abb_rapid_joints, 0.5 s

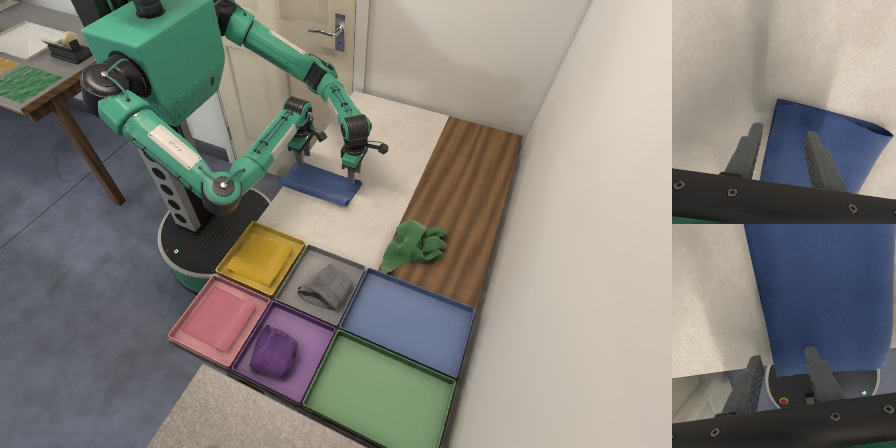R joints 62 9 -82 100 63 -95 87, 465 82 47, 0 5 -100, 0 -100 -5, 43. L joints 58 15 -60 76 52 -102 49, 663 81 47, 0 5 -100, 1 -100 -5, 43. Torso joints 621. Base. Camera 1018 -820 1013, -26 56 -79, 90 43 0
T_ROB_R: MoveAbsJ [62.0,9.3,-81.6,100.0,62.9,-94.7,86.6], vmax, fine, tool0;
T_ROB_R: g_MoveTo 42.8;
T_ROB_L: MoveAbsJ [58.2,14.9,-59.7,75.8,52.4,-102.3,49.3], vmax, fine, tool0;
T_ROB_L: g_MoveTo 42.8;
Set_torso [621.3];
Set_base [0.0,0.0,0.0];

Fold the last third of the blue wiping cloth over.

T_ROB_R: MoveAbsJ [59.1,10.6,-81.8,99.3,60.6,-89.5,84.4], vmax, fine, tool0;
T_ROB_R: g_MoveTo 38.0;
T_ROB_L: MoveAbsJ [57.9,13.1,-62.4,72.8,49.5,-102.1,49.4], vmax, fine, tool0;
T_ROB_L: g_MoveTo 37.8;
Set_base [0.0,-0.1,0.0];
